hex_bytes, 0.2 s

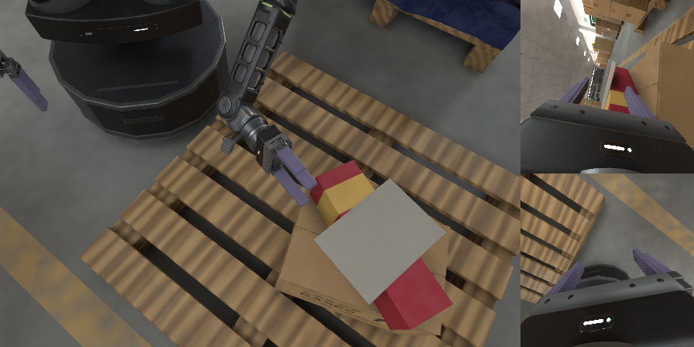R -484 527 403, 0 100 0, -99 0 -15, 110. L 103 613 262, 58 0 -82, -1 100 0, 79. Camera 1050, 2 90 44, 100 -2 0

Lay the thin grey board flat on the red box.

8008008008008008000007FD7926EC80080080000A
